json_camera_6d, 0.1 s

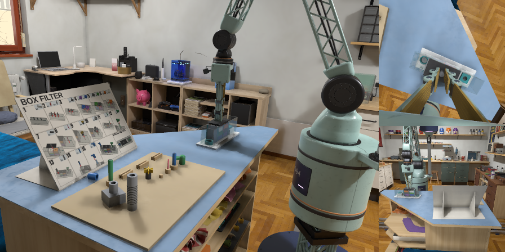R 136 -48 1359, -4 95 29, 26 -27 93, 16. Base. Camera 465, 6 -96 -29
{"arm": {"position": [0.136, -0.048, 1.359], "rotation": [-0.966, -0.117, 0.231, 0.255, -0.274, 0.927], "gripper": 0.016}, "base": [0.000, 0.000, 0.000]}

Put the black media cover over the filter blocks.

{"arm": {"position": [0.137, -0.046, 1.360], "rotation": [-0.966, -0.116, 0.232, 0.255, -0.274, 0.927], "gripper": 0.007}, "base": [0.000, 0.000, 0.000]}
